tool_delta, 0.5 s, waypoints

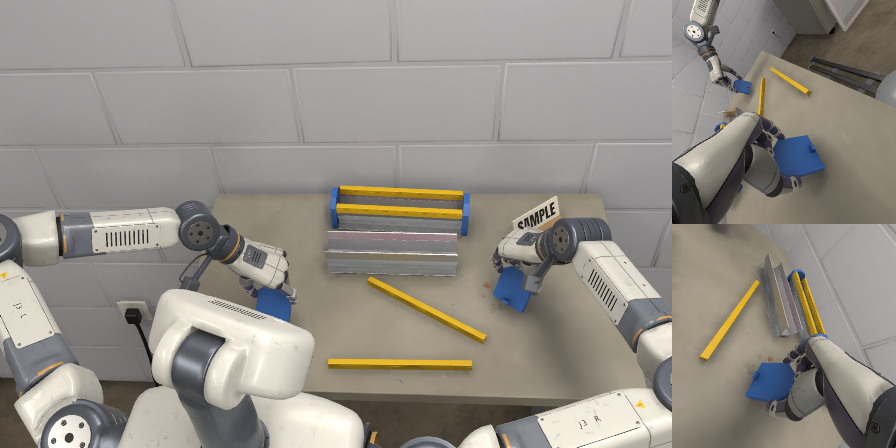R 250 1083 850, 9 99 9, -69 0 72, 40, tips 15 9 124, 15 85 126, 6 44 66, -10 42 59, -21 41 54. L -203 1085 837, 4 98 18, -96 -1 27, 40, tips 15 -10 124, 15 -85 125, 6 -44 66, -10 -41 59, -21 -40 54. Camera 1155, -6 73 68, 100 8 0

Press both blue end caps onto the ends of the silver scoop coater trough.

R491524501503479522486t501517498i501483498m500501497r499501497l500500498 L459504508488478455485t501483498i501519498m500499497r500499497l500499498
